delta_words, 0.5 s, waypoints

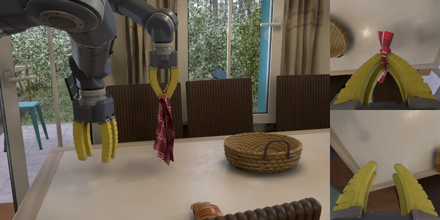R -181 304 793, 0 100 0, 95 0 -31, 46. L -8 205 1089, 0 100 0, -99 0 -16, 2. Camera 1225, 0 22 97, 100 2 0

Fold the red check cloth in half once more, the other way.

R close 1 L right 0 tipaway 0 close 1
